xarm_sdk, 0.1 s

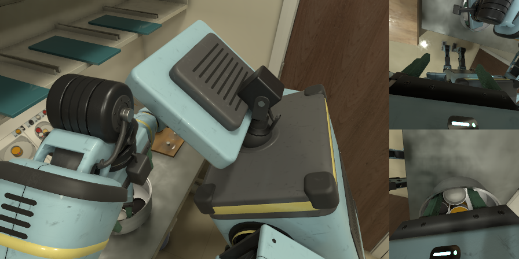R 447 116 912, 0 0 -100, 90 43 0, 60. L 309 218 1206, 0 -21 -98, -2 -98 21, 110. Base. Camera 129 464 1582, 22 -75 -63, -95 -31 4
right.set_servo_cartesian([447.0, 116.3, 912.3, -179.9, 0.1, 115.6])
right.set_gripper_position(460)
left.set_servo_cartesian([308.6, 218.0, 1205.9, 167.9, -0.5, -1.0])
left.set_gripper_position(850)
base.move(0.0, 0.0, 0.0)

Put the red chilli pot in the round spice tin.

right.set_servo_cartesian([447.0, 116.3, 936.3, -180.0, 0.1, 115.6])
left.set_servo_cartesian([308.3, 218.1, 1205.9, 167.9, -0.5, -1.0])
base.move(-0.1, -0.1, 0.0)
